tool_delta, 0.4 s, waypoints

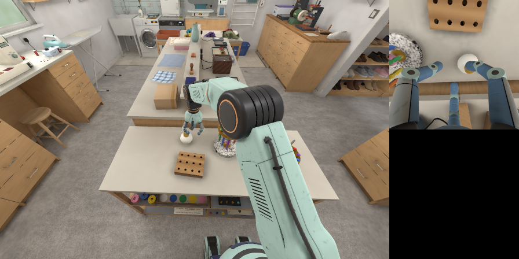R -5 585 513, 1 100 0, -82 1 57, 52, tips 0 -34 147, 30 17 147, -29 17 147. Base. Camera 742, 0 75 66, 100 0 0

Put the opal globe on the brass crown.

R491565562499500500500t500500500i500500500m500500500
